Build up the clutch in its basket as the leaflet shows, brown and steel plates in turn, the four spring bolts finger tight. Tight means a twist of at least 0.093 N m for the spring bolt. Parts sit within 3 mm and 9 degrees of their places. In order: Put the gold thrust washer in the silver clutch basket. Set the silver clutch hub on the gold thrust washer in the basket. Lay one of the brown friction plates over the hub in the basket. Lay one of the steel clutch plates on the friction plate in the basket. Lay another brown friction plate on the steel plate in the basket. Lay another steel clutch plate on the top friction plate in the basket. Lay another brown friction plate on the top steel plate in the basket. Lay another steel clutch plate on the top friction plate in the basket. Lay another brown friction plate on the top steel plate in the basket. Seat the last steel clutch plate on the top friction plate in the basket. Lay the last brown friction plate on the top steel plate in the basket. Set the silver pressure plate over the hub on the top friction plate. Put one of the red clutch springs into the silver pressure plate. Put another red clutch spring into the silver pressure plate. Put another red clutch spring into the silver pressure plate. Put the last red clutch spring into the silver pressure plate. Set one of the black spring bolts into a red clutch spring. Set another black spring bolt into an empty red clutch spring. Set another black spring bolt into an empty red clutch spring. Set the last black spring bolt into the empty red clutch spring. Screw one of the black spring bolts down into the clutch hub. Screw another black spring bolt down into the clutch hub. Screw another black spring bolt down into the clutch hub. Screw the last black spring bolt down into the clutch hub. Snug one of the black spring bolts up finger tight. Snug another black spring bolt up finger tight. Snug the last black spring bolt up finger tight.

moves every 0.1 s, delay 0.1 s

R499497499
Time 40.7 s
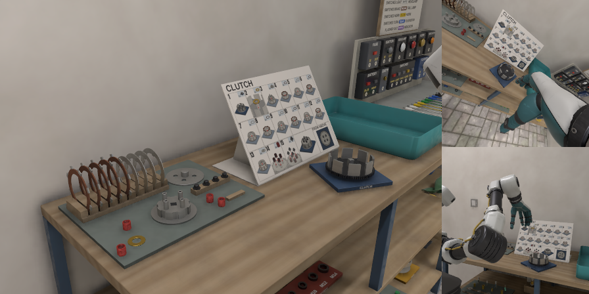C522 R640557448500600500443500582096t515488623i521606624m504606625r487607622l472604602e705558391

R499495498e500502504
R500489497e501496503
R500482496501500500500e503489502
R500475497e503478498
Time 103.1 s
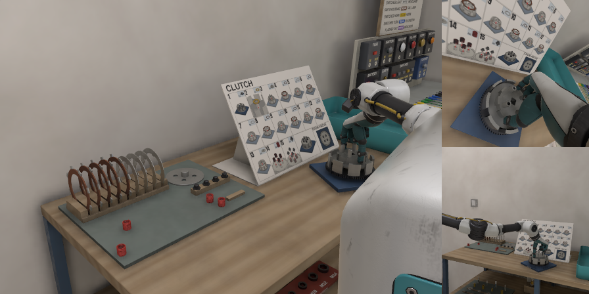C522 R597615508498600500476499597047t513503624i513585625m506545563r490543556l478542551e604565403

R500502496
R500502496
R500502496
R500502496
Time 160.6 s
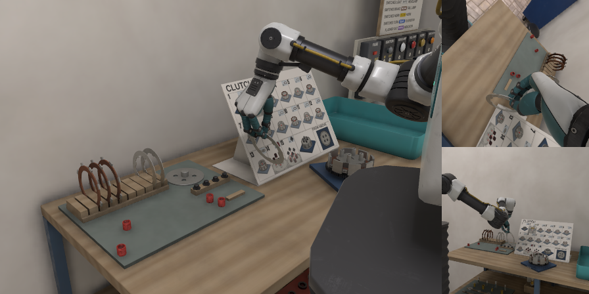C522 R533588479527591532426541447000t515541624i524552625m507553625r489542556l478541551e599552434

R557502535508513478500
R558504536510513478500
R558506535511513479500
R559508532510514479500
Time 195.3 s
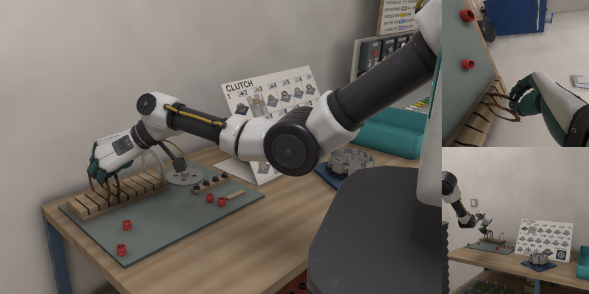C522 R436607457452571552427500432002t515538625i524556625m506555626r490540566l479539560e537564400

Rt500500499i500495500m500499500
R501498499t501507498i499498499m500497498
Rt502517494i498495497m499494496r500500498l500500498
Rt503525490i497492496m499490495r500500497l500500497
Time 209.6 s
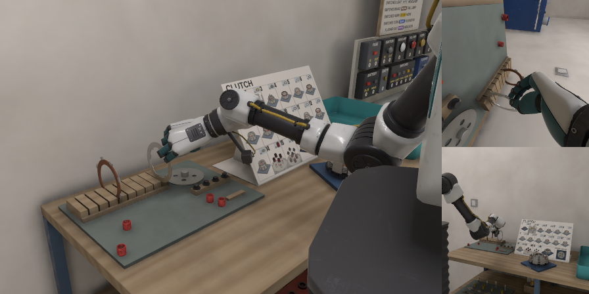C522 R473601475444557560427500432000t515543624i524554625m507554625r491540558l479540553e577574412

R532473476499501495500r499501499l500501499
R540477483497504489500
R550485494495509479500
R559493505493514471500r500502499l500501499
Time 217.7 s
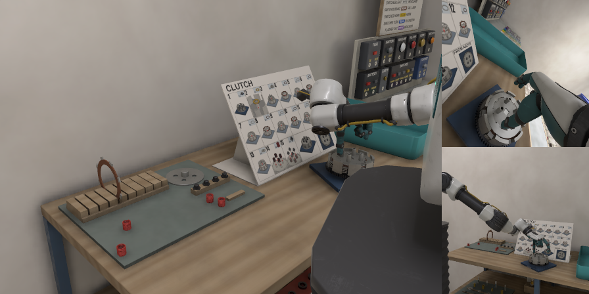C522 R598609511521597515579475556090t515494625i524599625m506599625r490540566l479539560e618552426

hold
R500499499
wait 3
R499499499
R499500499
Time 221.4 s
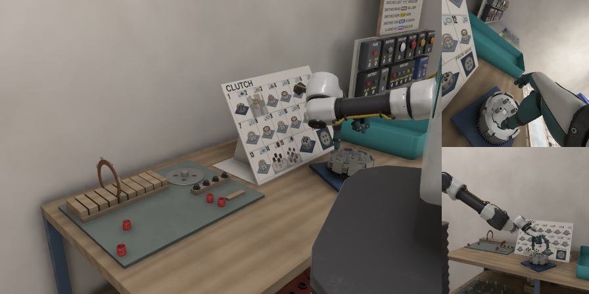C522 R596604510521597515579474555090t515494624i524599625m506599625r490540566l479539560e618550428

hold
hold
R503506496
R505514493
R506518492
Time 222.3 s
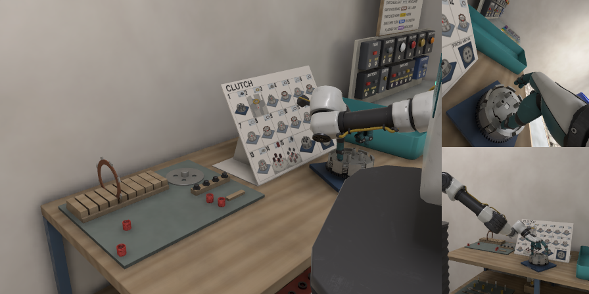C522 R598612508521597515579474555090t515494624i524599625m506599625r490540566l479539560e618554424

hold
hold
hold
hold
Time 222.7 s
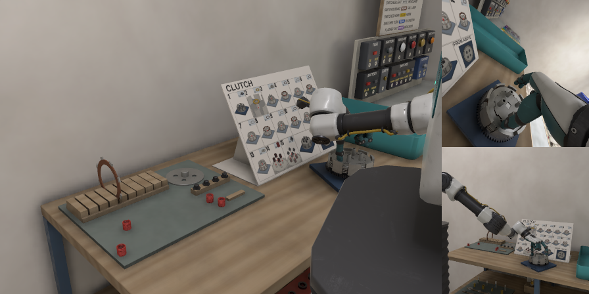C522 R598613508521597515579474555090t515494624i524599625m506599625r490540566l479539560e617556424

hold
hold
R499498500
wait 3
R500499499
hold
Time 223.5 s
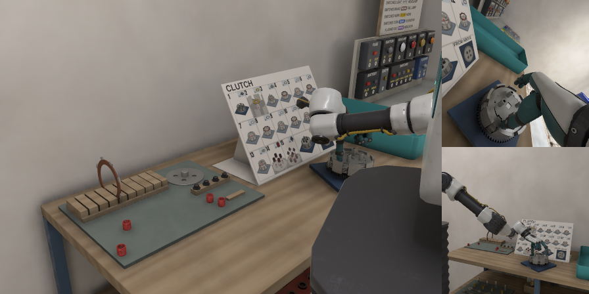C522 R598613508521597515579474555090t515494624i524599625m506599625r490540566l479539560e617556424

R500500499
R500501499
hold
hold
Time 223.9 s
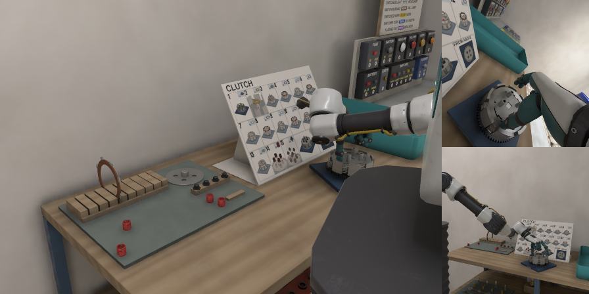C522 R598613508521597515579474555090t515494624i524599625m506599625r490540566l479539560e617556424

R501500500
hold
R502500500
Rt501502501
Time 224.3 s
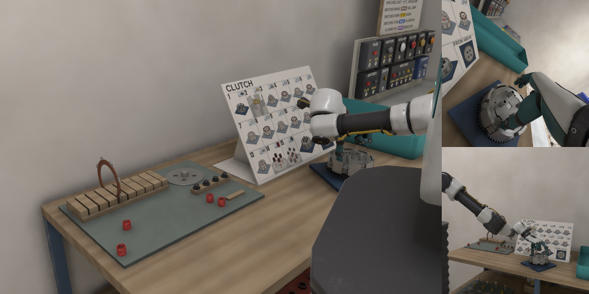C522 R598613509521597515579474555091t515493624i524599625m506599625r490540566l479539560e617556424

R502500500
Rt501503501
Rt501504501
hold
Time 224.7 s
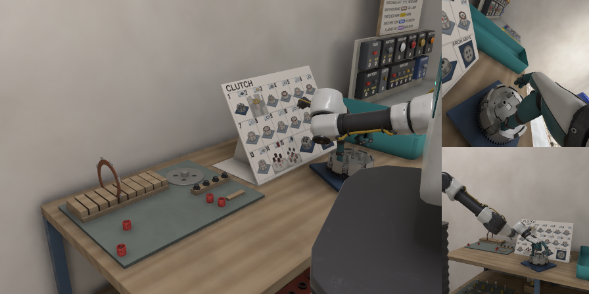C522 R598613509521597515579475556092t515492624i524599625m506599625r490540566l479539560e617556424

Rt501505501
Rt501505500
Rt501505500
R499497499500500500500
R500491498501500499500
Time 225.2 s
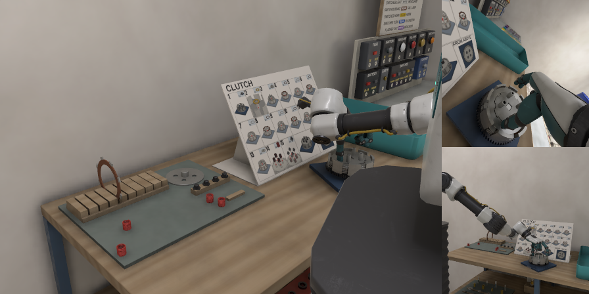C522 R598613509520597515579475556089t515495624i524599625m506599625r490540566l479539560e617556424

R502484497t500501501
R502480497t499498500
R501480498500500499500
R501486498t500498500
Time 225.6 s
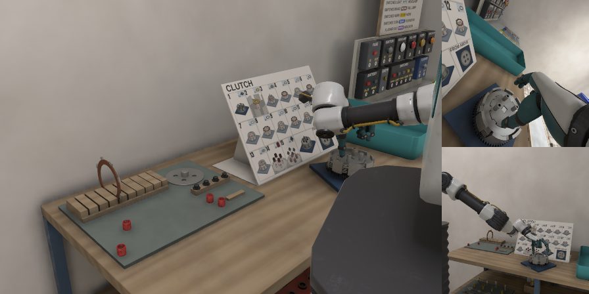C522 R599609509521596516579473555088t515496625i524599625m506599625r490540566l479539560e621551426

Rt500499500
hold
R499498499
hold
hold
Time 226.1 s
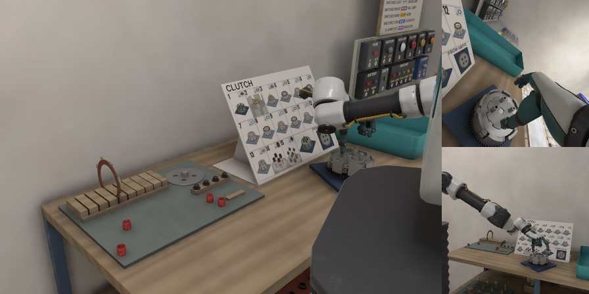C522 R599606508522596516579473555089t515495624i524599625m506599625r490540566l479539560e622547427

hold
R485496495498492498500t500510500i500489500m500490500
R469494491495483496500t500512500i500488500m500488500
R450491486492472494500t500510500i500489500m500488500
R439489482490465493500t500510500i500489500m500488500
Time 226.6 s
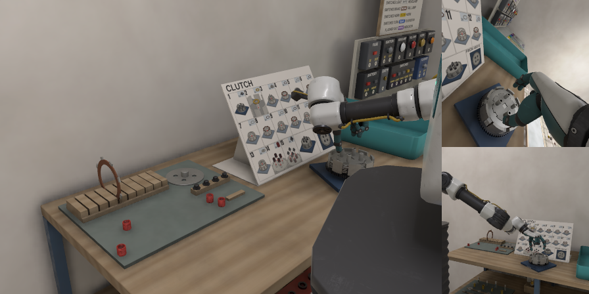C522 R592605506523596515569473568069t515505625i524588625m506589625r490540566l479539560e621549427

R431488479490459493500t500511500i500488500m500488500
R430490477491458493500t500510500i500489500m500488500
R432493476493458493500t500509500i500488500m500487500
R432494476494458493500t500509500i500487500m500487500
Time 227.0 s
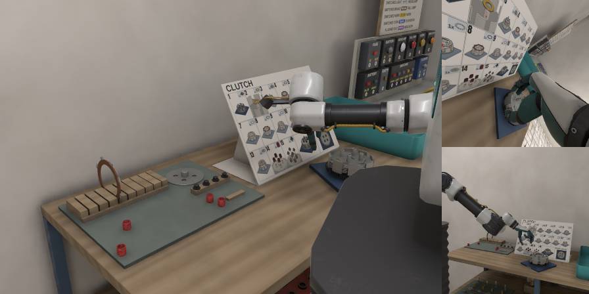C522 R564601498525596515519480596043t515516625i524575626m506574626r490540566l479539560e617557423

R432495476496457494500t500510500i500487500m500488500
R430495475497457494500t500511500i500494500m500494500
R431497475499457494500t500502499i500498499m500498499
R431498475500457494500t501510497i499493498m500494497r500501499l500500498
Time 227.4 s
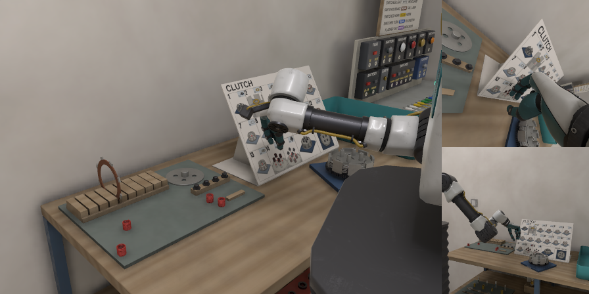C522 R537599489523594524460487591019t515528625i524562626m506561626r490540566l479539560e606569415

R433498474502457494500t500505500i500498500m500499500r500501500l500500499
R434498473504457495500t500503501
R434498472506458496500t499501501r500500501l500500501
R435499472507459496500t500507498i500497499m500497499r500500499l500501500
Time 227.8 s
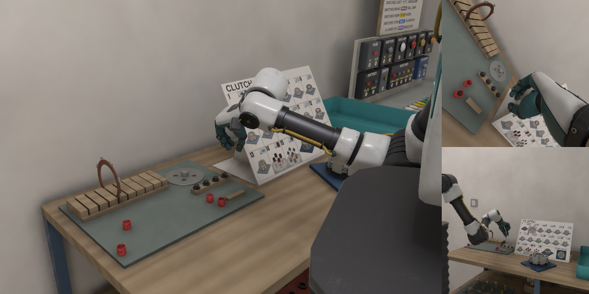C522 R509598480512592538415490552012t515533624i524559625m506560625r490541566l479539559e589577408

R435499472508459497500t500501500i500501500m500501500r500499500l500500501
R435498471509459497500i500501500m500501500
R437499471510460498500r500500501
R437500471512461499500
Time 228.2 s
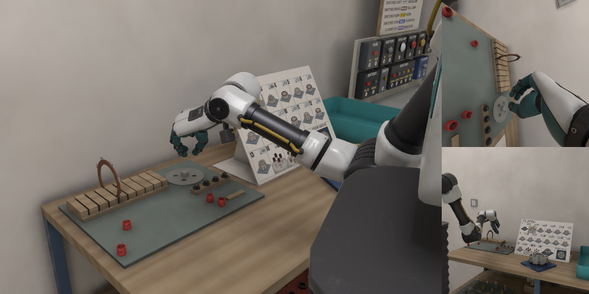C522 R482597469492586551400492497010t515535624i524560625m506560625r490540566l479539560e572579402

R437501470513460500500
R439501471514462502500
R446503477512467503500
R457506484509475503500
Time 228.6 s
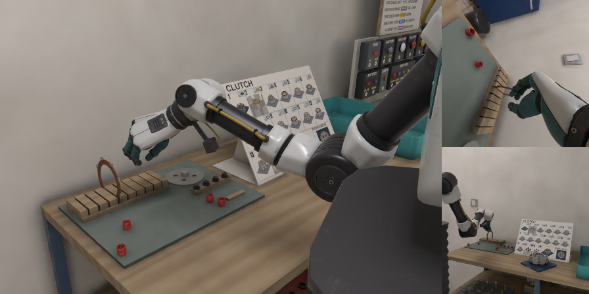C522 R455597459463575555416498446011t515534624i524560625m506560625r490540566l479539560e554576399

R472509495505485501500
R485512502
R494508504
hold
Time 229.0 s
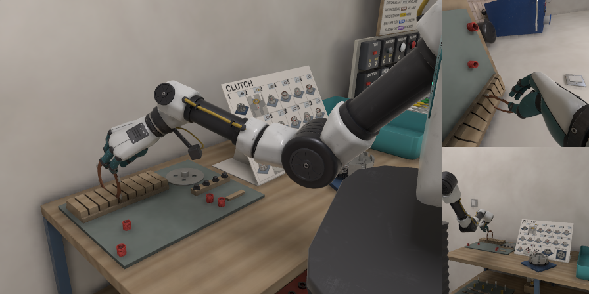C522 R444601458453571552427501432011t515534624i524560625m506560625r490540566l479539560e544569400

hold
hold
hold
hold
hold
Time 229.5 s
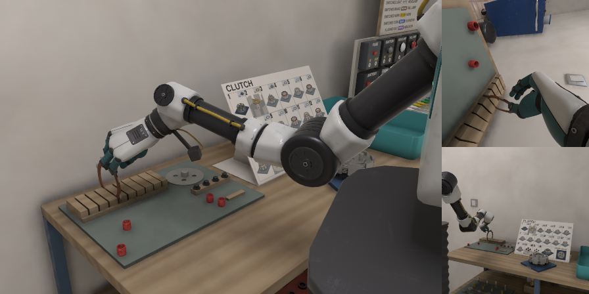C522 R444602458453571552427501432011t515534624i524560625m506560625r490540566l479539560e544569400

hold
R496505502501500501500
R493511505
R491513506
R493508505
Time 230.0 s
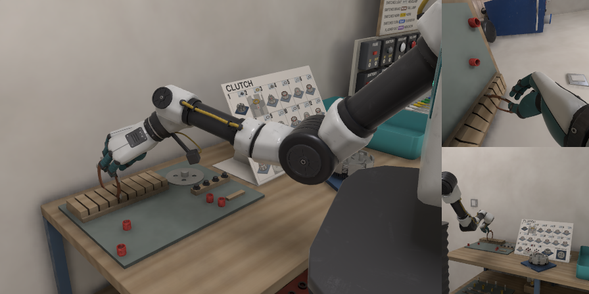C522 R443604459452571552427500432011t515534624i524560625m506560625r490540566l479539560e542568401

R496504502
hold
hold
hold
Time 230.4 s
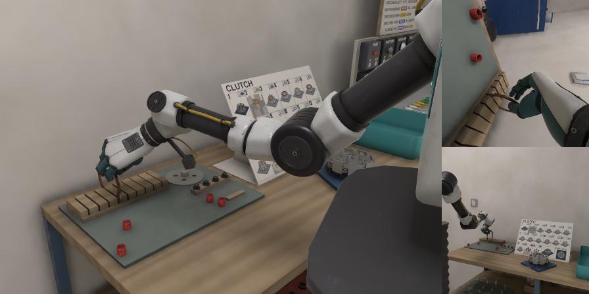C522 R440607461452571552427500432011t515534624i524560625m506560625r490540566l479539560e540565402

hold
hold
Rt500506500i500496500m500495500
hold
Rt500506500i500495500m500495500
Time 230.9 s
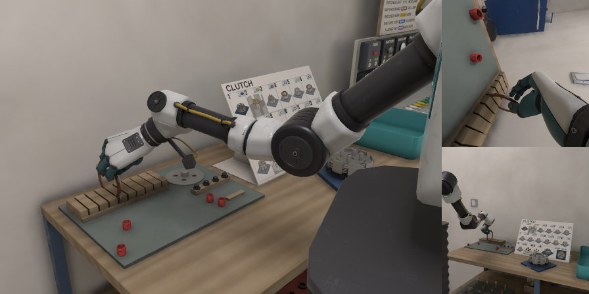C522 R440607461452571552427500432006t515537625i524558625m506558625r490540566l479539560e540565402

Rt500505500i500495500m500495500
Rt500501500i500495500m500499500
Rt500506498i499498499m500498499
Rt501516494i498495497m499494496r500500498l500500498
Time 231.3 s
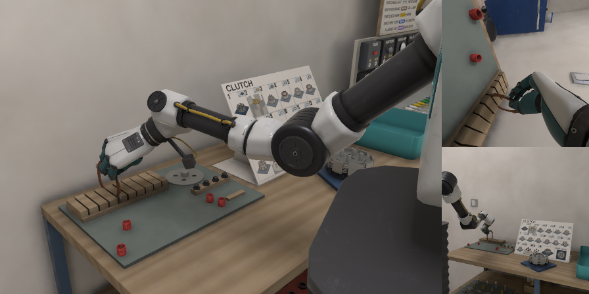C522 R440607461452571552427500432001t515539625i524554626m506555626r490540566l479539560e540565402

Rt502524490i498492496m499490495r500500497l501500497
Rt503525489i498489495m499489494r500500497
Rr500500497l501501497
Rr500500497
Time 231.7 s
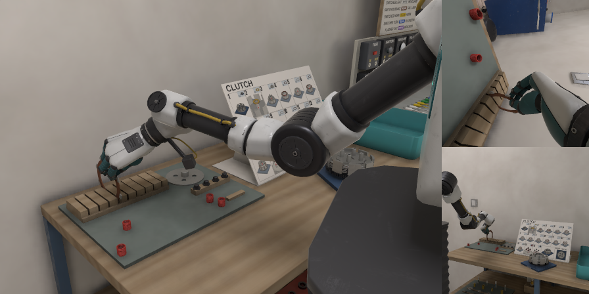C522 R440607461452571552427500432000t515542624i524554625m506554625r490540563l479539557e540565402

Rr500500497l500500498
R502498498r500500497l500500498
hold
Rr500501497l500501498
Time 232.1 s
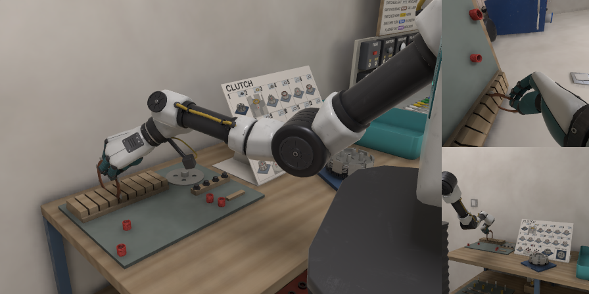C522 R441607461452571552427500432000t515542624i524554625m506554625r490540560l479540554e540565402

hold
hold
R505488494r499501498l500501498
R510478488
R517469481
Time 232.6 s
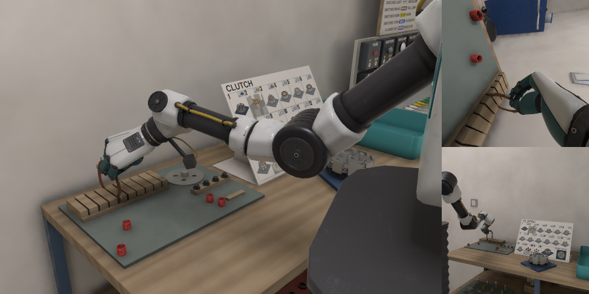C522 R441607461452571552427500432000t515542624i524554625m506554625r491541557l479541553e541566402

R521465476r500502499
R523463474
R525463475
R532468481499501497500
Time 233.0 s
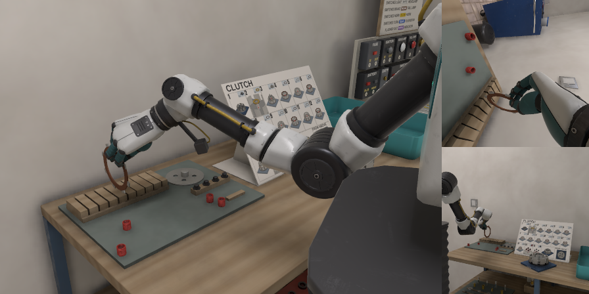C522 R449593452452570552427500432000t515542624i524554625m506554625r490543556l478541551e549574397

R541475490499502494500
R551487505499503489500
R560497517499505485500
R564504524499506481500
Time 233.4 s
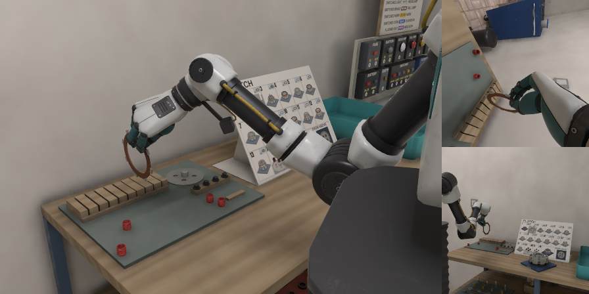C522 R465584448459574553425505434000t515542624i524554625m506554625r490543555l478541551e559578398

R564505524500507480500
R563505524501508479500
R564505524501508479500
R564505524502508479500
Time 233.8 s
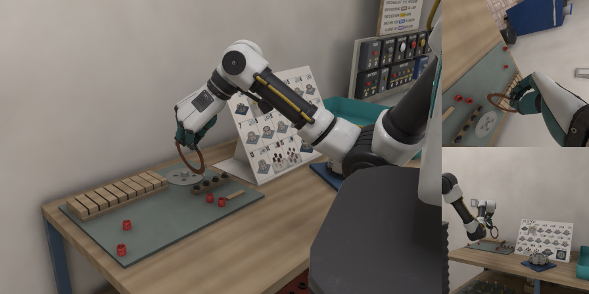C522 R492586458484582555423525441000t515542624i524554625m506554625r490543555l478541551e575575410

R565506526503509478500
R563507525504509479500
R562507525505508479500
R562506526506507479500
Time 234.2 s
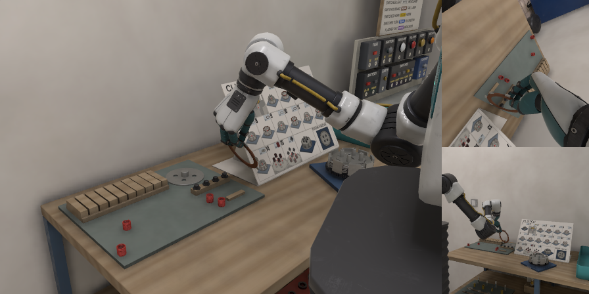C522 R519589468514580558428549451000t515542624i524554625m506554625r490543555l478541551e590568420

R562506527507507479500
R561506527508507479500
R561506528508506479500
R560506529507506479500
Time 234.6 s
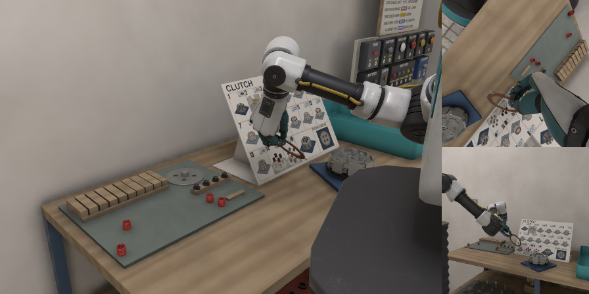C522 R542592478539569562439569461000t515542624i524554625m506554625r490543555l478541551e605560425

R561507531506507480500
R559509530505508482500
R557510529503508484500
R547511523501508488500
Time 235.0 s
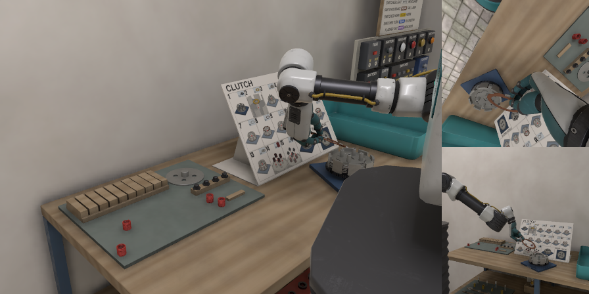C522 R571595492564547562460588474000t515542624i524554625m506554625r490543555l478541551e613553428

R537512517501506491500
R520515509501503495500
R507515502
R499509499
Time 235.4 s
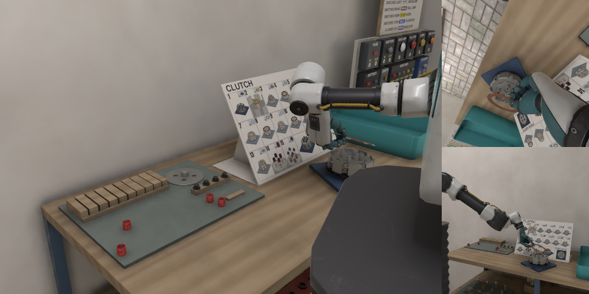C522 R587600499574536556471593479000t515542624i524554625m506554625r490543555l478541551e615552428

R498502498500500500500
hold
hold
R500499499
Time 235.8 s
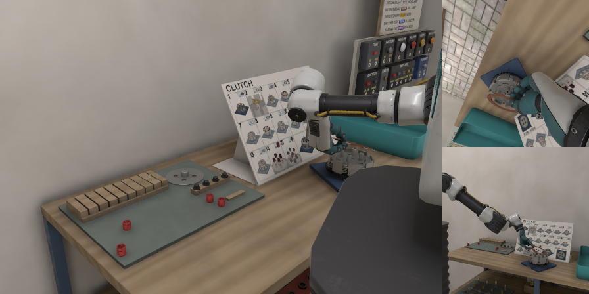C522 R587603499575536556471593478000t515542624i524554625m506554625r490543555l478541551e613555426

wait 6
R499498500
Rt504524489i497489495
hold
hold
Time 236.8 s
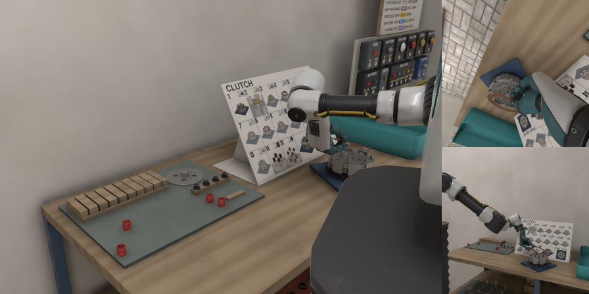C522 R587603500574536556471593478000t515542624i524554625m506554625r490543555l478541551e613555426

R501508499503500498500
R502518499505499496500
R501520498
R499514499502499498500
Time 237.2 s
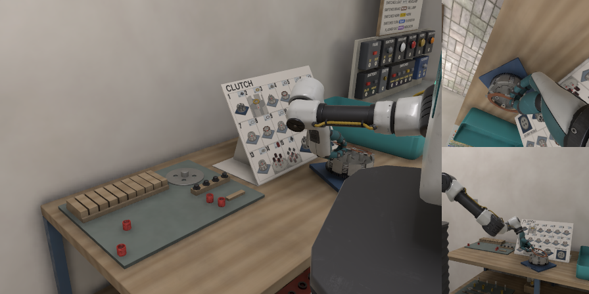C522 R588608500575532558474595482000t515542624i524554625m506554625r490543555l478541551e611560424

R499507499
hold
hold
hold
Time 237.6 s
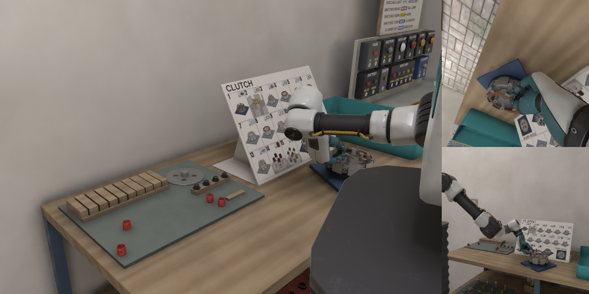C522 R588610500575530558475595483000t516542624i524554625m506553625r490543555l478541551e608563421

R500499499t502512496i499494498m500495498
Rt500501500i500499500m500501500
R500498499t500498500i500502500m500502500
R499498497t500497500i500504500m500504500
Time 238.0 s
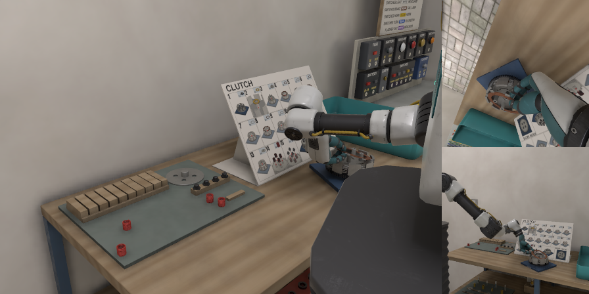C522 R588611500575531558475595483000t516540625i524555625m506554625r490543555l478541551e608563421

R491498491t500498499m500504500
R482496485i500502500
R482487486i500499500m500503501
R488478490t500498500r500499502l500499501
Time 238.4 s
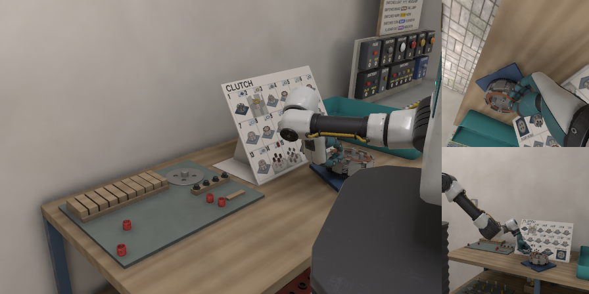C522 R583610496575531558474595482006t516537624i524558625m506558625r490543555l478541551e607565420

R495481496i500499500r500498504l500499503
Ri500501500r500497505l500499503
Rr500499506l501499506
Rl500500504
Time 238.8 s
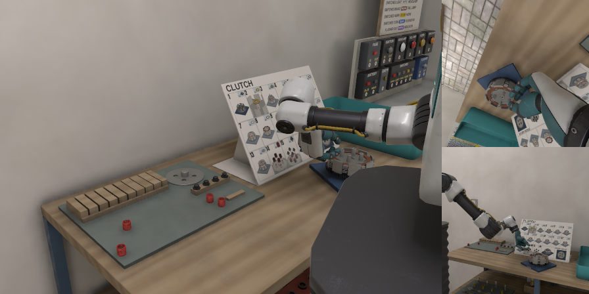C522 R581604495575531558475595483007t515536624i524558625m506558625r490541560l478540554e607564421

Rr500500503l500500503
Rr500500502l500500502
Rr500500502
Rr500500502
Rt499500500
Rt499498501i500502501
Rt499489502i499514503m499494494
